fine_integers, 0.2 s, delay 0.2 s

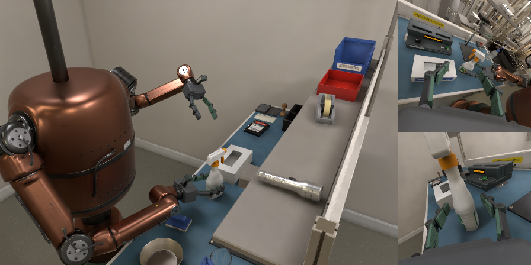R 408 317 952, 38 90 -23, 92 -39 -3, 89. L 262 514 1151, 74 -49 -47, -38 -87 30, 88. Camera 917 -644 1864, -44 73 -52, 86 51 -1
40808,31705,95197,-17071,-11029,-13238,8939,26174,51436,115118,23397,-2742,12609,8773

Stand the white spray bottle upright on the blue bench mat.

38063,25272,99522,-17946,-11695,-12564,8937,26143,51393,115162,23398,-2745,12619,8773
